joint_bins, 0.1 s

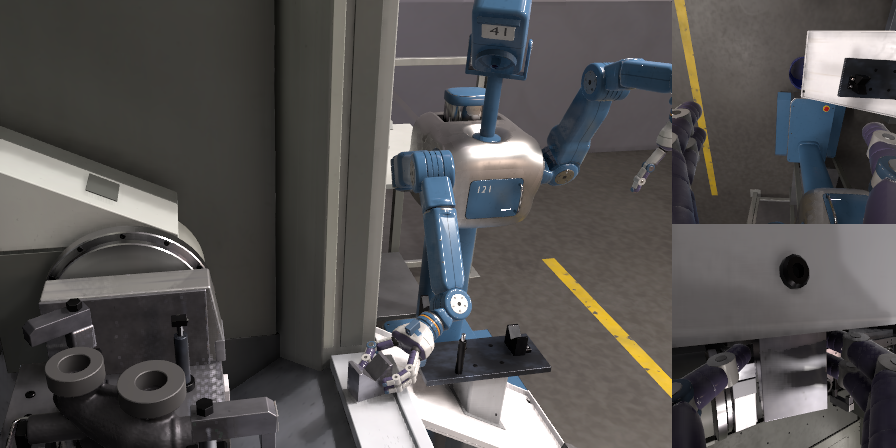R joints 120 9 77 70 55 -132, 730 -481 863, 49 -82 -29, 86 51 0, 55, tips 0 -36 145, 12 36 147, -12 35 147. L joints 158 0 57 0 -100 90, 548 225 1161, 0 0 -100, 0 -100 0, 126, tips 0 75 145, 12 -74 147, -12 -74 147. Torso joints 564. Camera 1815 -826 1776, -87 20 -45, 21 98 3

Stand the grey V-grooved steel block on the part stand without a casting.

128 128 128 128 128 128 116 128 128 128 128 128 128 128 128 128 128 128 128 128 128 128 255 128 128 128 128 128 128 128 128 128 128
